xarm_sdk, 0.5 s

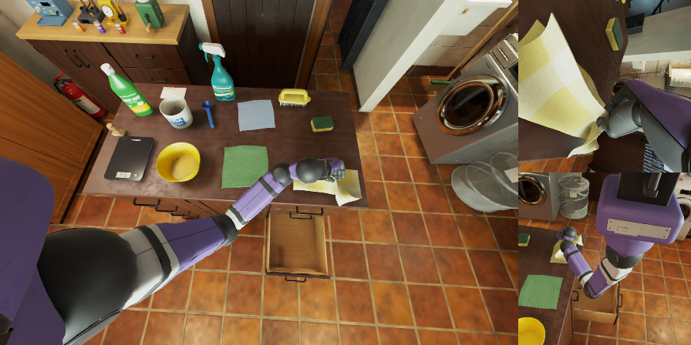R 473 297 665, 57 -31 -76, 34 93 -12, 0, tips 15 42 123, 18 52 120, 4 49 123, -13 48 120, -28 49 106. Base. Camera 197 56 1308, -2 36 -93, 100 6 0
arm.set_servo_cartesian([473.0, 296.9, 665.1, -171.0, 39.5, 165.5])
arm.set_gripper_position(0)
arm.move_thumb(15.1, 42.0, 122.6)
arm.move_index(18.3, 52.5, 120.2)
arm.move_middle(3.6, 48.7, 123.0)
arm.move_ring(-12.6, 48.0, 119.5)
arm.move_little(-27.7, 49.4, 105.9)
base.move(0.0, 0.0, 0.0)

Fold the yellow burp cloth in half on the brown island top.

arm.set_servo_cartesian([474.7, 348.7, 637.3, -143.7, 41.6, 183.2])
arm.move_thumb(18.6, 67.0, 110.2)
arm.move_index(19.7, 38.9, 115.3)
arm.move_middle(4.2, 41.7, 119.6)
arm.move_little(-27.6, 49.4, 105.9)
